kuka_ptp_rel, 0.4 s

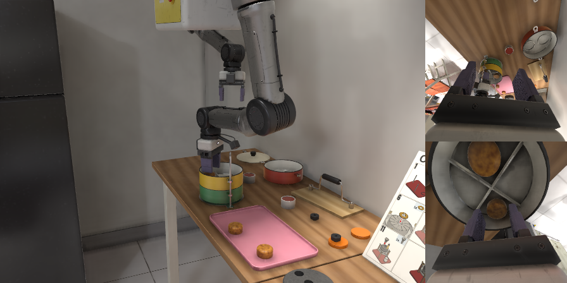R joints 11 10 -100 94 9 -83 -32, 60 50 109, 0 0 -100, -76 -65 0, 46. L joints 57 66 -109 136 48 -63 -45, 233 252 303, -8 -12 -99, 82 -57 0, 70. Torso joints 621. Base. Camera -415 -1140 562, 36 89 -27, 93 -38 -1

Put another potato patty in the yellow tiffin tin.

R: PTP_REL {A1 0.33, A2 2.52, A3 1.47, A4 15.79, A5 0.47, A6 -13.66, A7 2.66}
R: GRIP(58.1)
L: PTP_REL {A1 -0.03, A2 -0.07, A3 0.01, A4 0.01, A5 -0.03, A6 -0.02, A7 0.08}
